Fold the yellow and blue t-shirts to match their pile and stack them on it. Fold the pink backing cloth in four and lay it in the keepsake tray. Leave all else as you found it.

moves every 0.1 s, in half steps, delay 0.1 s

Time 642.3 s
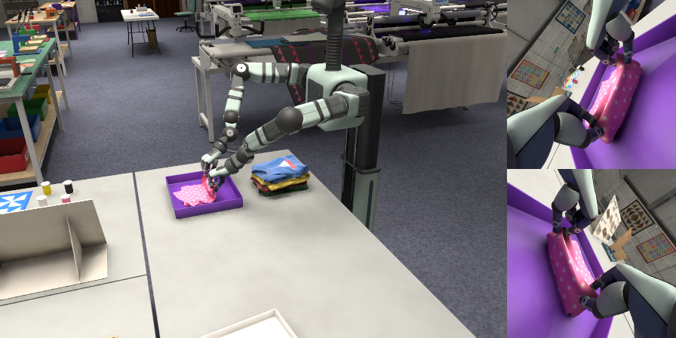C526 R448709669480598493427480435000t513533603i514546604m506538553r492536547e487613735 L458708636479598494597520488000t513468604i514455604m506463553r492464547e530621594

R519522506502500494500 L519522506502500494500e500516500
R519520506502500494500 L519520506502500494500e503520497
R517518507502500494500 L518518503502500494500e502518501
R515516505501500496500 L515516505501500496500e499512504
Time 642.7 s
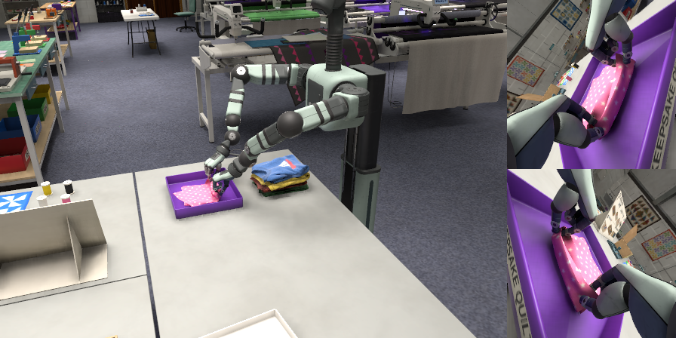C526 R452714670484599495426485435000t513533603i514546604m506538553r492536547e487616735 L462713638484599495598516488000t513468604i514455604m506463553r492464547e531625594

R515514505501500496500 L515516505501500496500e499510502
R513512504501500496500 L515512505501500496500e499508502
R509506505 Le499504502
L504502501
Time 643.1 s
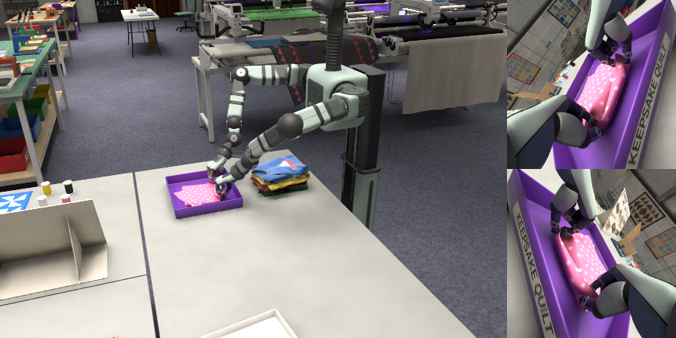C526 R454717671487599496425487435000t513533603i514546604m506538553r492536547e487617735 L465716639486599496598513488000t513468604i514455604m506463553r492464547e531627594

L502500499
hold
hold
hold
R500498500501500496500 L502500501501500496500t501490496i502510496
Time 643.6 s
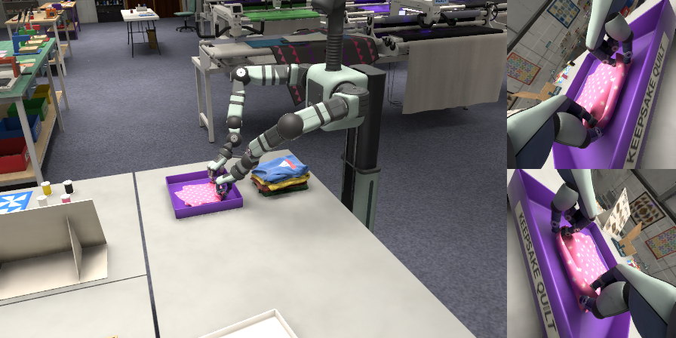C526 R454717671487599496425487435000t513533603i514546604m506538553r492536547e487618735 L465716639486599496598513488000t513468604i514455604m506463553r492464547e531627594

R500498500502500494500 L502498501502500494500t501491497i501509497
R500498500502500494500t501505498i501494498m500500502r500499502 L500498500502500494500t501494498i501506498m500500502r500500502
R502496501502500494500t500498501i500502501m500500504r500499504 L501498498502500494500t500499500i500499500m500502504r500502505
R502496501502500492500t500492502i499508502m500498507r500497506 L502496499502500492500t500505501i499493501m500501508r500502506
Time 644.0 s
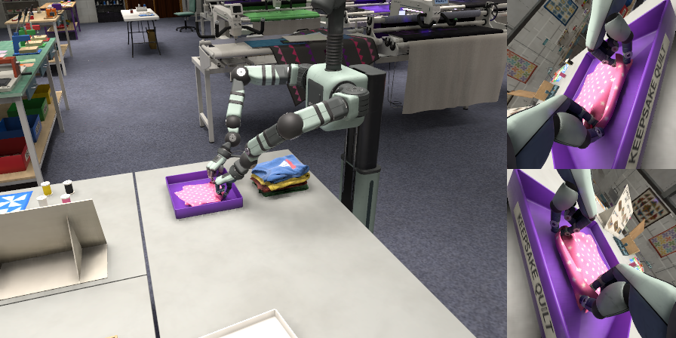C526 R454717671491600497425491435000t513533603i514546604m506538554r492535548e487617734 L465716639490599498599509488000t513468604i514455605m506463554r492464548e530626594

R502494501502500494500t499493502m499499507r500498506 L502494501502500492500t500503501i499495501r500502506
R502494501502500494500t500491501i499508501r500499505 L501494502502500494500t500506501i499493501r500500504
R504494501502500494500t500498500i500502500 L503494503502500494500t500502500i500498500m500500502
R504492499502500494500t500496500i499503500m500500501 L503492503502500494500t500504500i500496500m500500501
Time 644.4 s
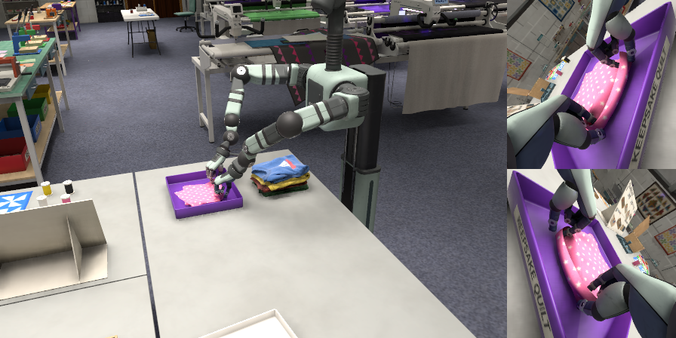C526 R454716671496600498425496434008t513525604i513554606m505536561r492533555e487616734 L465715638496600499599504488004t513472605i513449606m506464561r492466555e530625595

R504490499502500494500t500499500i500501500m500500501 L504490501502500494500t500500499i499500500
R506488502502500494500t500496500i500504500 L506488502502500494500t500503500i499497500
R508486502502500494500t500499500i500501500 L508486502502500494500t500501500i500499500
R510486503502500494500t500497500i500503500 L510484503502500494500t500503500i500497500
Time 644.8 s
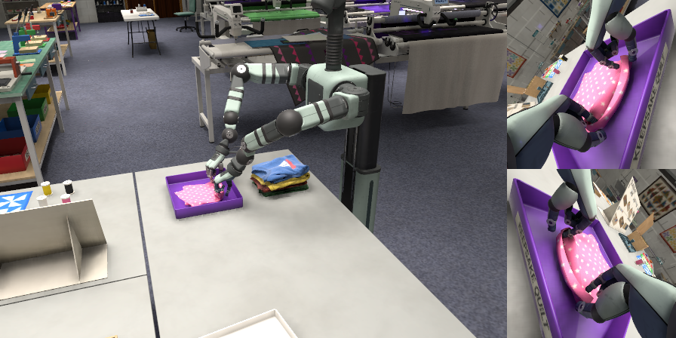C526 R455714671500600500425500434012t513522604i513556605m505536562r492533556e487614734 L466713639500600501599500488007t513475604i513447605m506464562r492466555e530624595

R510484503502500494500t500499500 L510484503502500494500t500501500i500499500
R510484503t500498500 L509484505t500502500i500498500
R510484503 L511482504
R511480504i499501500 L511480504t500502500i500498500
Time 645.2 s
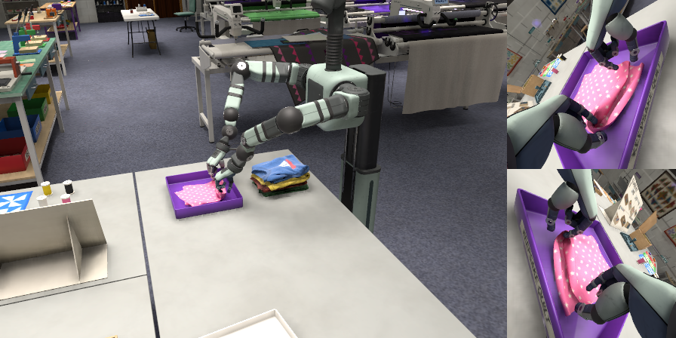C526 R457711672504600501425503434014t513521604i513558606m505536562r492533556e487611735 L467710640503600502599497488009t513476604i513445605m506464562r492466555e530621595

R511476504t500499500 L510478503
R510474503t500499500 L510476501t500502500i500498500
R508472502t500499500i500501500 L508474500
R505470504 L506472500t500502500
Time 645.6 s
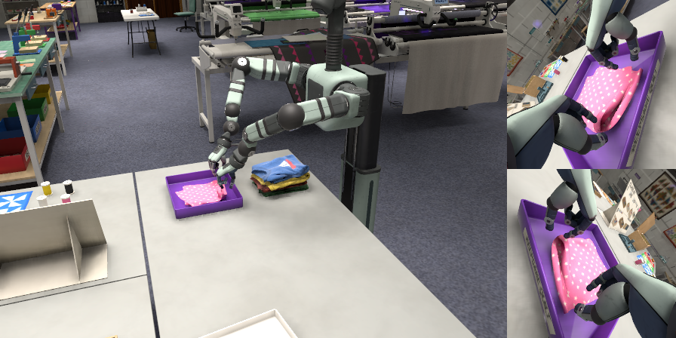C526 R459706672503600501425503434016t513520604i513559605m505536562r492533556e488607737 L469705640503600502599497488012t512478604i513443605m506464562r492466555e531618593

R503468505t500499500 L505468497499500502500
R502464507499500502500e505480516 L506462495i499499500
R501458509e506480521 L507456492499500502500t500501500
R500454513499500502500 L507454490499500502500t500502500i500498500
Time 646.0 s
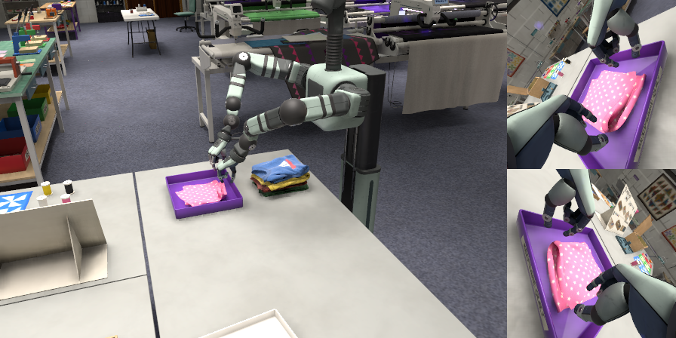C526 R459699674503600500425502434017t512519604i513560606m505536562r492533556e489602739 L470698639502600501599498489014t512480604i513442605m506464562r492466555e532613592

R500450515499500504500t500499500i500501500 L510452488t500501500i500499500
R499448516 L510448486499500502500t500502500i500498500
R500450515 L508450488e517480484
R501468509 L504468493499500502500e512490489
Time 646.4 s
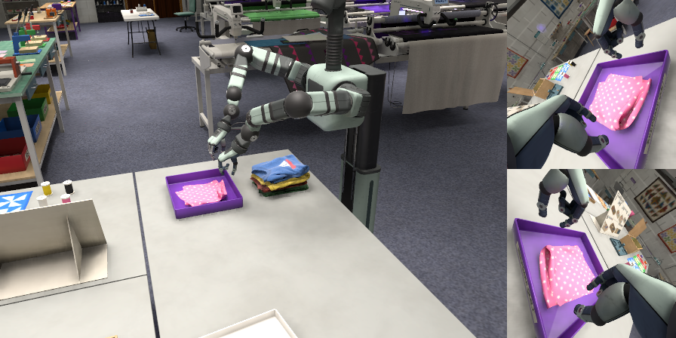C526 R458688677501600500424500434018t512518604i513561606m505536562r492533556e491595745 L472687636500600501599500489017t512481604i513440606m506464562r492466555e536606588

hold
L502498499
hold
L502498501
